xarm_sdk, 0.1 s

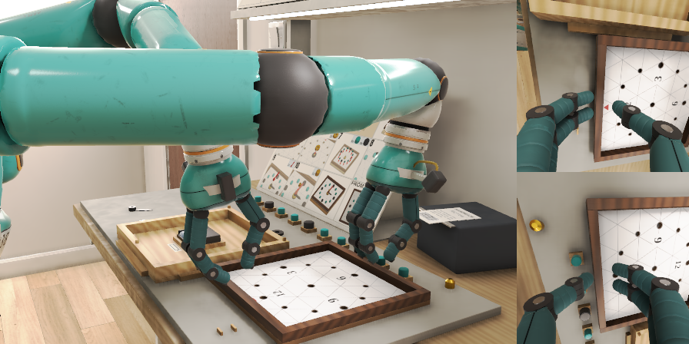R 611 -258 57, -21 3 -98, -98 1 21, 23, tips 0 -20 145, 12 19 147, -12 20 146. L 402 -217 63, 19 1 -98, 98 0 19, 23, tips 0 20 145, 12 -19 146, -12 -19 146. Base. Camera 121 -825 337, 45 86 -22, 88 -47 -1
right.set_servo_cartesian([611.4, -258.2, 56.7, 167.6, 1.3, -90.8])
right.set_gripper_position(153)
right.move_thumb(0.0, -20.4, 145.3)
right.move_index(11.5, 19.4, 146.6)
right.move_middle(-11.5, 19.6, 146.4)
left.set_servo_cartesian([402.3, -217.2, 63.1, 168.9, -0.7, 90.0])
left.set_gripper_position(153)
left.move_thumb(0.0, 20.4, 145.3)
left.move_index(11.5, -19.4, 146.4)
left.move_middle(-11.5, -19.2, 146.2)
base.move(0.0, 0.0, 0.0)

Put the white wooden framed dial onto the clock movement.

right.set_servo_cartesian([612.0, -257.4, 54.4, 168.2, 0.9, -90.7])
right.set_gripper_position(152)
right.move_thumb(0.0, -20.2, 145.8)
right.move_index(11.5, 19.7, 146.7)
right.move_middle(-11.5, 19.5, 146.5)
left.set_servo_cartesian([401.8, -217.1, 60.5, 168.7, -0.4, 89.9])
left.set_gripper_position(156)
left.move_thumb(0.0, 20.7, 145.4)
left.move_index(11.5, -19.8, 146.2)
left.move_middle(-11.5, -19.6, 146.1)
base.move(0.0, 0.1, 0.0)
